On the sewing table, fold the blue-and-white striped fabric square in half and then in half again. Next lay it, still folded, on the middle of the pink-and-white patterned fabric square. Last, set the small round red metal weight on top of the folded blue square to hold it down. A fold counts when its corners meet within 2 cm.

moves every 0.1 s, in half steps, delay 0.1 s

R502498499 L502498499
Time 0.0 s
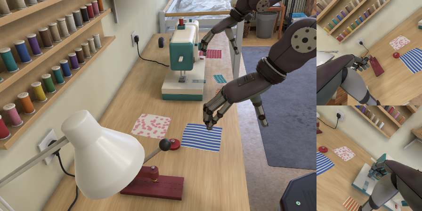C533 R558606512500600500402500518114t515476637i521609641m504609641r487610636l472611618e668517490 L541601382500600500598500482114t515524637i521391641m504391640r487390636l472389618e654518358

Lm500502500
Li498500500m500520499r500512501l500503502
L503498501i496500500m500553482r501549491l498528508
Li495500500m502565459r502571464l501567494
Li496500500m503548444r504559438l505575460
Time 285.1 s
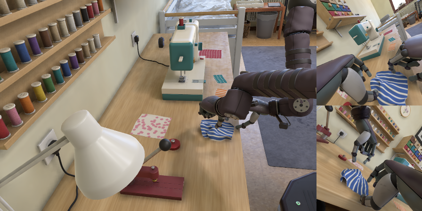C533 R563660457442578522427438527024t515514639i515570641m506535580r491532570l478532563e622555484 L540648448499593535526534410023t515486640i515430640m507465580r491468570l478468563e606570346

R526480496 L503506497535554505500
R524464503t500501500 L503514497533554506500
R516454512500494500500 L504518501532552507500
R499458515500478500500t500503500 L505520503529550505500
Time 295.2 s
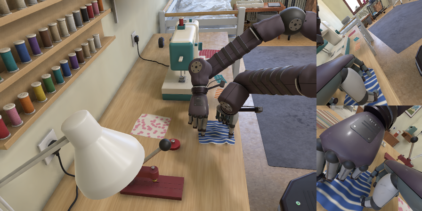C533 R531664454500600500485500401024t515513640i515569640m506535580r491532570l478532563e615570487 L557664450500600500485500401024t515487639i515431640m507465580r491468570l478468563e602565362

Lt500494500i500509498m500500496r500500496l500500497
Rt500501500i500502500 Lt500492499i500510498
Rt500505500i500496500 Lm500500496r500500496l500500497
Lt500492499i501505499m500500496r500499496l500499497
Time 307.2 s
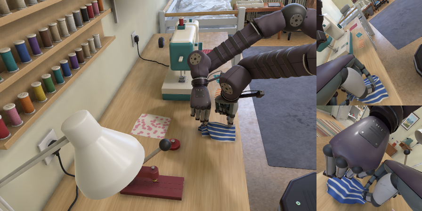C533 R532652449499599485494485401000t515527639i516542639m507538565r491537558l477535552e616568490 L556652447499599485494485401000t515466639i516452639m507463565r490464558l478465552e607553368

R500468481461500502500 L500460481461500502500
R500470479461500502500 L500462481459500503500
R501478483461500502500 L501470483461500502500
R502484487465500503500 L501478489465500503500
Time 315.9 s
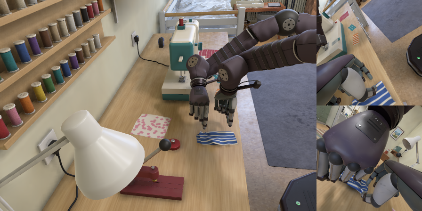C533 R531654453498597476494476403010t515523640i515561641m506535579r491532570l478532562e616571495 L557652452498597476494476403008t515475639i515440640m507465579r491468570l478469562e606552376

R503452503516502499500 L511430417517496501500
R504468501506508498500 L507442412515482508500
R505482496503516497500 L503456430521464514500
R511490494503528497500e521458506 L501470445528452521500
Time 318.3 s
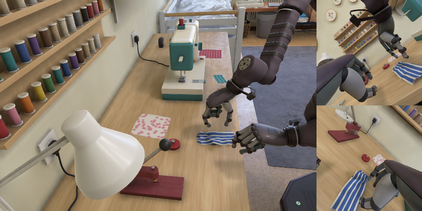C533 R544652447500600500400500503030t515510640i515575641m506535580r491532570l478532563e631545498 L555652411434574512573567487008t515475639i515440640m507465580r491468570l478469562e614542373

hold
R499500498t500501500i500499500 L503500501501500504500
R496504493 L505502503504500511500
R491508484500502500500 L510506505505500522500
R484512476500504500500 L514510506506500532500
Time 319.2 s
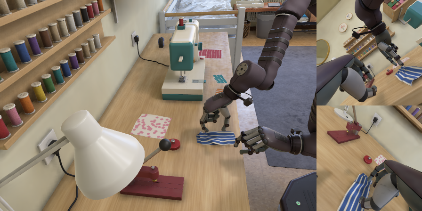C533 R540656442501600500400501505029t515511640i515574641m506535580r491532570l478532563e626549492 L557653413417554515553584490008t515475639i515440640m507465580r491468570l478469562e601561379

R492504488501502502500 L509506503504500520500e483596369
R495502491501502502500 L504496499504498518500e496578369
R498502492 L501492497503500516500e503560411
R499502496 Le502536455
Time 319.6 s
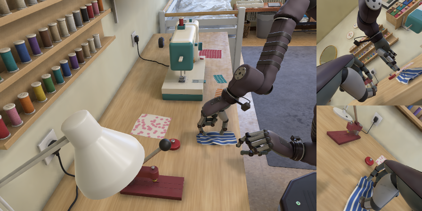C533 R538657439500600500400500506029t515511640i515574641m506535580r491532570l478532563e625551491 L558654413411544516543590492008t515475639i515440640m507465580r491468570l478469562e599575360

hold
hold
hold
R503512501
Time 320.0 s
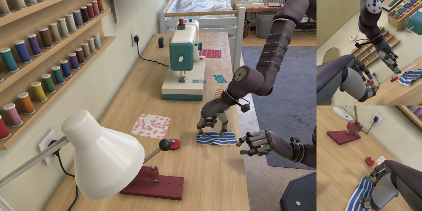C533 R538657439500600500400500507029t515511640i515574641m506535580r491532570l478532563e624551490 L558654413410541516540591493008t515475639i515440640m507465580r491468570l478469562e599577357

R503524501
R503532501
R501528502
R501522502
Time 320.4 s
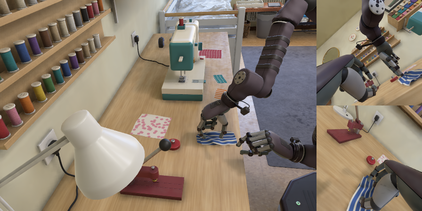C533 R538661439500600500400500507029t515511640i515574641m506535580r491532570l478532563e623554490 L558654413410541516540591493008t515475639i515440640m507465580r491468570l478469562e599577357

R501514502t500497500i500503500
R500508500 L503498501
R498502501t500495500i500505500
R496500501
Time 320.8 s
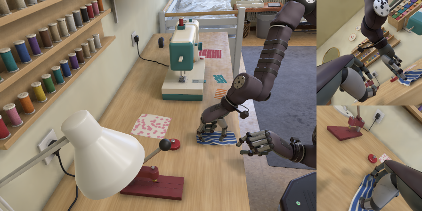C533 R537664439500600500400500507032t515508640i515576641m506535580r491532570l478532563e622555490 L558654413410541516540591493008t515475639i515440640m507465580r491468570l478469562e599577357

R494500502t500495500i500505500
R494500502i500505499
R494500502t500497500
Rt500498500i500504500
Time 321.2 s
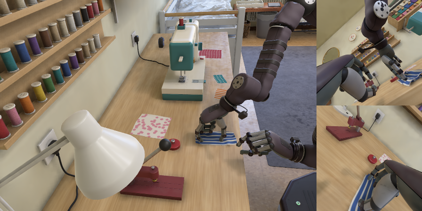C533 R536664439500600500400500507040t515503640i515581640m506535580r491532570l478532563e621556490 L558654413410541516540591493008t515475639i515440640m507465580r491468570l478469562e599577357

R500498500t500498500
R502490499t500499500i500499501
R502482499
R503464501t500504500i500497500
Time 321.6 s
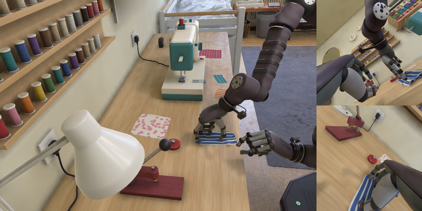C533 R536664439500600500400500507043t515501640i515583641m506535580r491532570l478532563e622555490 L558654413410541516540591493008t515475639i515440640m507465580r491468570l478469562e599577357

R504454501t500508500i500493499m500500497r500500497l500500498
R504462501t500511500i500491499m500500496r500500496l500500497
Rt500498500i500502500m500500501r500500501l500500501
Rt500494500l500500502
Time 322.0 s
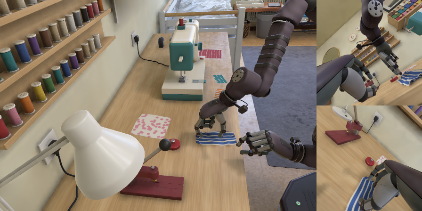C533 R536657439500600500400500507030t515510640i515575640m506535577r491533567l478532560e624552490 L558654413410541516540591493008t515475639i515440640m507465580r491468570l478469562e599577357

hold
hold
R501492504500488500500t500506500i500494500 L500486506494508496500t500502500i500499500
R498486507500476500500t500512500i500488500 L499474511486518490500
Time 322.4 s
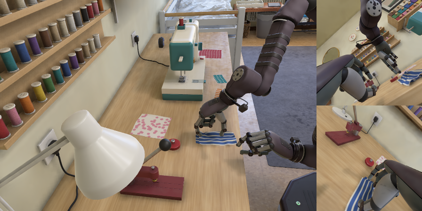C533 R536657439500600500400500506040t515503640i515581641m506535580r491532570l478532563e624552490 L558654413410541517540591493008t515475639i515440640m507465580r491468570l478469562e599576357

R495478512500460500500i500488500 L497460518477530482500
R494474514500448500500i500488500 L497456524470538478500
R492474515498442501500t500503500i500495500 L498456526467542475500
R492476515498440501500t500502500i500495500 L498458526466544473500
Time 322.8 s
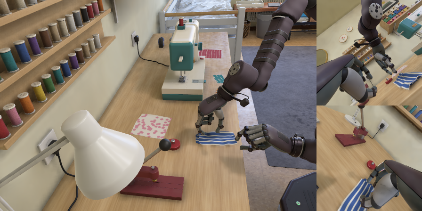C533 R535654441500600501402501482021t515515640i515566641m506535580r491532570l478532563e626550495 L558648417419553526546584472010t515477639i515439640m507465580r491468570l478469562e609555356

R490478516498442501500t500505500i500496500e499518544 L498462526466542471500
R492480513500442500500t500499500i500498500e491544564 L496464527466542473500
R492486515500440500500t500505499i500493498m500500498r500500498l500500499 L494470527466542473500
R493490517500436500500t500501500i500499500m500500499r500499500l500499500 L495474529466546471500
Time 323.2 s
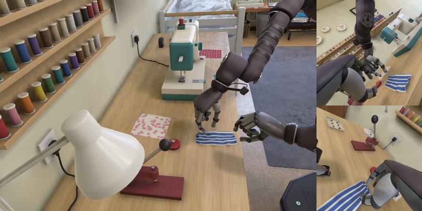C533 R533651443500600501414501449017t515517640i515562641m506535580r491532570l478532563e625556504 L557643422436570532548568444010t515477639i515439640m507465580r491468570l478469562e624536357

R493494517500434500500t500505499i500496499r500500499l500500499 L494478533463548470500
R491498518500432500500t500501500i500502501m500500501r500500501l500500501 L495484535461550469500
R493502517500436500500t500502500i500498500l500501500 L495492531463546470500
R496506514498448501500i500502501l500500501 L496498520471534476500e496514474
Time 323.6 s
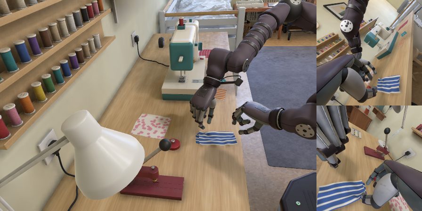C533 R531650446500600501440501420012t515521639i515560640m506535579r491532570l478532562e621573515 L557641428460587530538545419010t515477639i515439640m507465580r491468570l478469562e632530356

R497506511498462501500i500501500 L496500514480524483500e488524468
R498506507500472500500t500501500 L498500513486520488500
R498504507500476500500 L498500513486518490500
R497504505500476500500 L498500513489518491500
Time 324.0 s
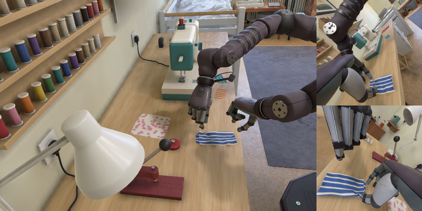C533 R530651448500600500461500408011t515522639i515561641m506535580r491532570l478532563e619581515 L557641431474594523528530409010t515477639i515439640m507465580r491468570l478469562e630534351

R497504505500476500500 L496502514487518492500e473518502
R499508504500476500500 L497504518486520488500
R498508507500474500500 L500506521483524487500
R499508509502474499500 L502510520482524483500
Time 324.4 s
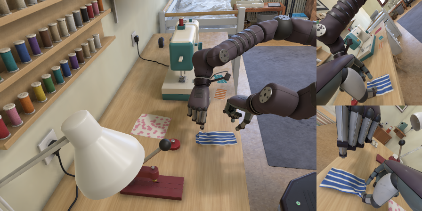C533 R530652448500600500475500403011t515522639i515561641m506535580r491532570l478532563e617586512 L556642433482597517519521404010t515477639i515439640m507465580r491468570l478469562e626536355

R498508507502472499500 L500510521479528481500
R497508505500472500500 L500514525474534477500
R497506505500476500500 L498526540472534479500
R500504506500484500500 L499546561479522486500
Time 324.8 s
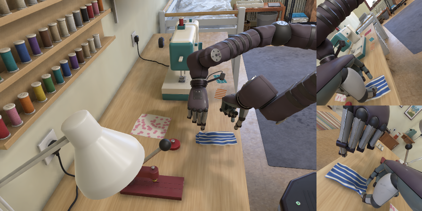C533 R529654449500600500491500400011t515522639i515561641m506535580r491532570l478532563e614590507 L556644437495600507503507400010t515477639i515439640m507465580r491468570l478469562e619537370

L500558571
L500556565
L500540546
L500522525
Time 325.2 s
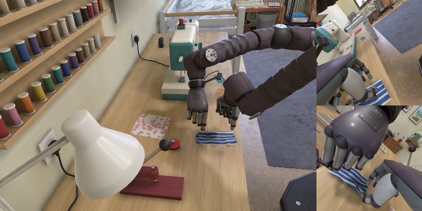C533 R529655450500600500496500400011t515522639i515561641m506535580r491532570l478532563e614591505 L556654448500600499496499400010t515477639i515439640m507465580r491468570l478469562e612543380

R502498499
hold
hold
R515510501494500500500 L500510500
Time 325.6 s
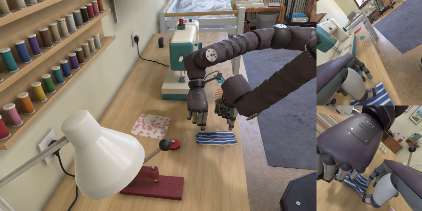C533 R529655450500600500496500400011t515522639i515561641m506535580r491532570l478532563e614591505 L556656450500600500496500400010t515477639i515439640m507465580r491468570l478469562e611544381

R528520502489500499500e513524542 L499524503
R533532504485500500500 L497534503
R528538503487500500500 L497536503
R518536503 L498532501
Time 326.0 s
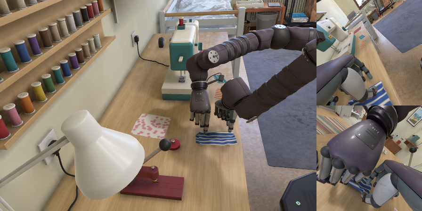C533 R533659450500600494496494400011t515522639i515561641m506535580r491532570l478532563e616595513 L555660450500600500496500400010t515477639i515439640m507465580r491468570l478469562e609547381

R510530499 L502526499
R506518498498500501500 L502514499
hold
hold
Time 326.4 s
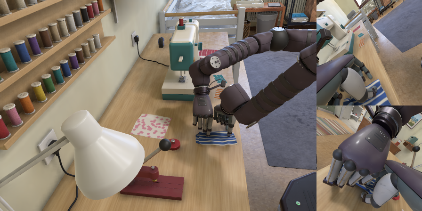C533 R534664450500600492496492400011t515522639i515561641m506535580r491532570l478532563e617597515 L555664450500600500497500400010t515477639i515439640m507465580r491468570l478469562e607549381

hold
R500500500 L502502499
hold
R501502497t500504500i500496499m500500499r500500499l500500499 L501504497t500496500i500504499m500500499r500500499l500500499
Rt500506499i501493498m500500496r500500496l500500497 L501504496t500494499i500506498m500500496r500500496l500499497
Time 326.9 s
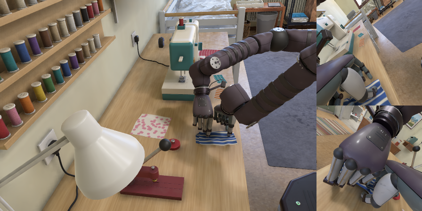C533 R534664450500600492496492400011t516523639i515561641m506535580r491532570l478532563e617597514 L555664450500600500496500400010t515477639i515439640m507465580r491468570l478469562e607549382

R503502495t500508498i501492497 L502504493t501492499i501508498
R503500495t500508499i500493498m500500496r500500496l500500497 L502502493t501492498i501506498m500500496r500500496l500499497
Rt500505499m500500496r500501496l500501497 L502502493t500500501i500499502m499500503r500500503l500501503
R501498497t500503500i500497500m500500496l500501497 Li499498501l500501503
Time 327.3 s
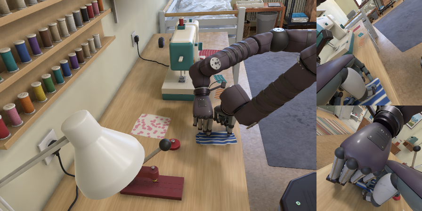C533 R534664449500600492496492400000t516531638i516553638m507535575r491532565l478532559e617597514 L555664449500600500496500400000t516469638i516447638m507465576r491468566l478468559e607549381

R501498497t500503500i500496500m500500496r500501497l500501497 Lt500499501i500502500m499500500r500499501l500500501
Rt500503500m500500496r500501497l500501497 L503502497t500495499i501507498m500500496r500500496l500499497
Rt500503500m500500496r500501497l500501497 Lt500495499r500500496
Ri500499500m500501497r500501497l500501497 Li500504499m501500496r500499496l500499497
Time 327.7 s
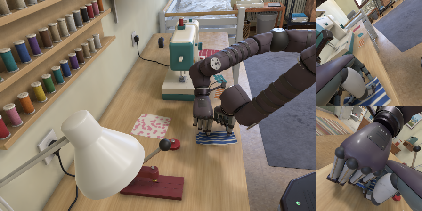C533 R534664449500600492496492400000t516534638i516549638m507535569r491534561l478533555e617597514 L555664449500600500496500400000t516467638i516450638m506465576r491468566l478468560e607549381

Rt500500501i500500501m500502499r500501499l499501499 Lt500500501i499500500m500500496r500499497l500499497
Rt500501500i500499500m500501502r500500501l500500501 Lm500500496r500499497l500499497
Rt500505499i501495499m500501502r500500501l500500501 Lt500496499i500503499m500500496r500499497l500499497
Rt500506499i501494498m500501500r500501499l500501499 L501502497t500495499i500504499m500499497r500499497l500499497
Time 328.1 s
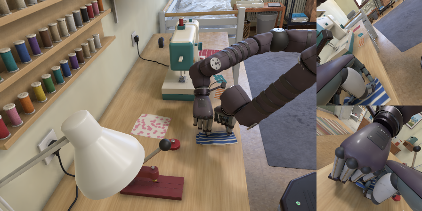C533 R534664449500600492496492400000t516534639i516550639m507536568r491535560l477534554e617597514 L555664449500600500496500400000t516466638i516451638m507465571r491467562l478467556e608549381

Rm500501498 Lm500499497r500499497
Ri500493498r500501498 Li501505499m500499498r500499498l500499498
Rt500506498m500500498l500501499 Lt500495499m500499498r499498498
Rt500507498 Lm500498498l499499499
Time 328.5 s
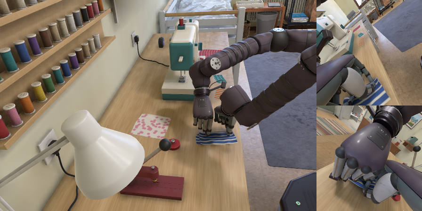C533 R534664449500600492496492400000t515534639i515549640m507537566r491536558l477536552e617597514 L555664448500600500496500400000t516465638i516451639m507463567r491464558l478465553e607549381

Ri501492497 Li500506498
L501500497t500494499
R502492499504500501500 L501494497
R502486499506500500500 L501488497i501506498
R503476495508500499500 L503478497t501493498
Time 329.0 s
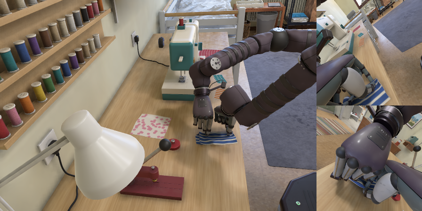C533 R534663449500600493496493400000t515534639i515549640m507537566r491536558l477536552e617596514 L555664448500600500496500400000t515465639i515451639m507462565r490464558l477465552e608549381

R502470493508500499500t501508498 L503470497i502507497
R501464489511500501500 L502464493504500501500i501507497
R501462489513500500500 L501462489508502499500
R501470489511500501500 L501472489
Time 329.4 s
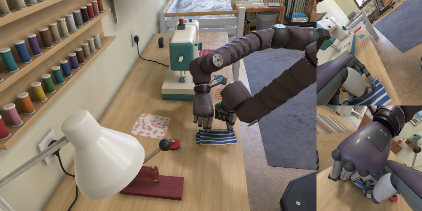C533 R534658448500600499496499400000t515534639i515549640m507537566r491536558l477536552e616591511 L555658447500600502496502400000t515465639i515451639m507462565r490464558l477465552e610546379

R502482493
hold
hold
hold
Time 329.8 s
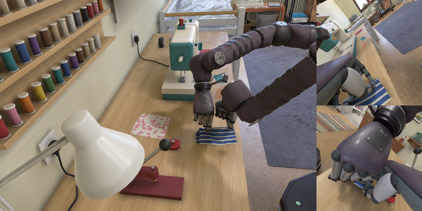C533 R534656447500600502496502400000t515534639i515549640m507537566r491536558l477536552e616589510 L555657447500600503496503400000t515465639i515451639m507462565r490464558l477465552e611545378

L502498499
hold
hold
hold
hold
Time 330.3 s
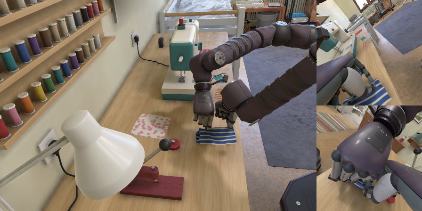C533 R534656447500600502496502400000t515534639i515549640m507537566r491536558l477536552e616589510 L555657447500600503496503400000t515465639i515451639m507462565r490464558l477465552e611545378

hold
hold
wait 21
R502482499508500499500 L502482499506500500500
R499466498516500499500 L500466500513500500500
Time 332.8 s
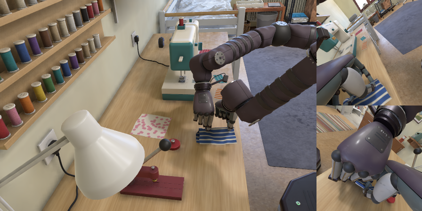C533 R534656447500600502496502400000t515534639i515549640m507537566r491536558l477536552e616589510 L555657447500600504496504400000t515465639i515451639m507462565r490464558l477465552e611545378

R497452505523500499500 L497452505521500500500e505500465
R497450516527500498500 L497450516525500498500e501506464
R493456532531500498500 L493456530529500499500
R491462543534500500500 L491462543533500498500
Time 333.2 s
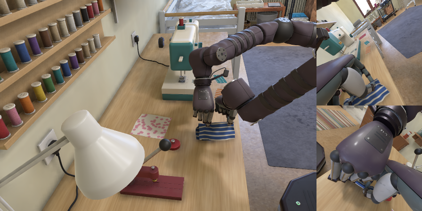C533 R533649450501599516496516401000t515534639i515549640m507537566r491536558l477536552e615582503 L554649449500599516496516401000t515465639i515451639m507462565r490464558l477465552e612545372

R491476549534500500500 L491478549535500497500
R491490551533500498500 L491492551533500498500
R492504540529500499500 L491506543529500499500
R492516528523500499500 L492516528523500501500
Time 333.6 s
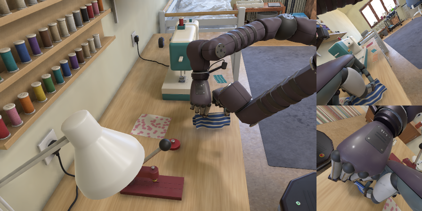C533 R531645459502594535496535406000t515534639i515549640m507537566r491536558l477536552e614579497 L552645458502594535496535406000t515465639i515451639m507462565r490464558l477465552e608551369

R494522508515500500500 L494524506
R496526489 L494526489506498500500
R498526473 L496526474
R497526463 L497524463
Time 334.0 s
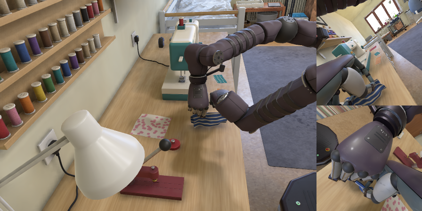C533 R530649460502591542496542409000t515534639i515549640m507537566r491536558l477536552e612581493 L551649460502591542496542409000t515465639i515451639m507462565r490464558l477465552e605557366

R497522457 L499524456
R498522454e490528461 L498522454
R499520450 L497522453
R498520454 L497520453e498516475
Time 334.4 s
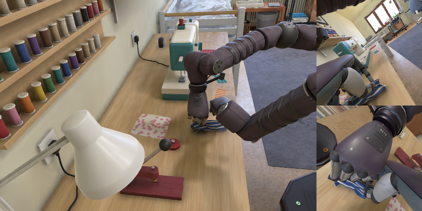C533 R529653453502591542496542410000t516534639i515549640m507537566r491536558l477536552e611585486 L550654452502591542497542409000t516465639i515451639m507462565r490464558l477465552e605558363

R500514466 L500514466e498514482
L501506483
hold
R503498501
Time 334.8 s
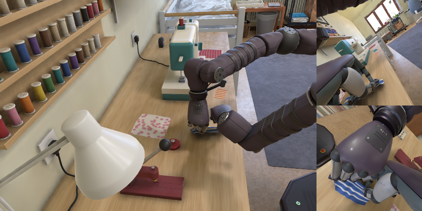C533 R528656447502590543496543410000t516534639i515549640m507537566r491536558l477536552e610587483 L549656447502591542497542409000t516465639i515451639m507462565r490464558l477465552e605559360

hold
hold
hold
hold
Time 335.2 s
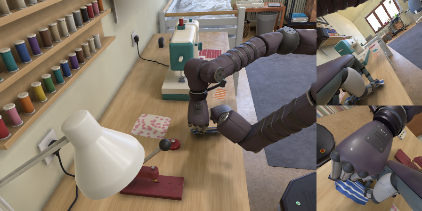C533 R528656447502591542496542410000t516534639i515549640m507537566r491536558l477536552e610587483 L549656447502591542497542409000t516465639i515451639m507462565r490464558l477465552e605559360

hold
hold
hold
hold
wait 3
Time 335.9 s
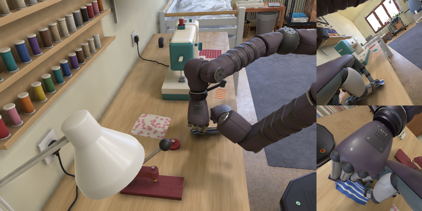C533 R528656447502591542496542410000t516534639i515549640m507537566r491536558l477536552e610587483 L549656447502591542497542409000t516465639i515451639m507462565r490464558l477465552e605559360

hold
hold
hold
hold
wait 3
